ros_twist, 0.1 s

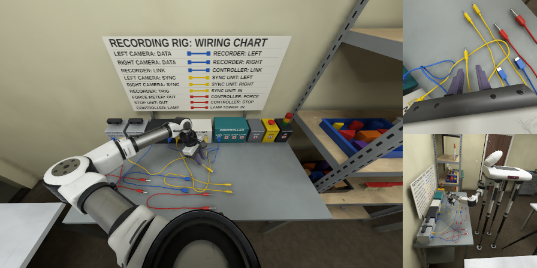R 633 1 83, -18 -36 -92, -88 47 0, 28. Base. Head 0 46. Camera 251 0 667, 70 0 -72, 0 -100 0

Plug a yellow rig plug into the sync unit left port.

twist: {linear: {x: -0.030, y: -0.107, z: -0.054}, angular: {x: 0.00, y: 0.00, z: -0.47}}
gripper: {position: 0.028}
cmd_vel: {linear: {x: 0.000, y: 0.000}, angular: {z: 0.00}}
head: {pan: 0.00, tilt: 0.00}
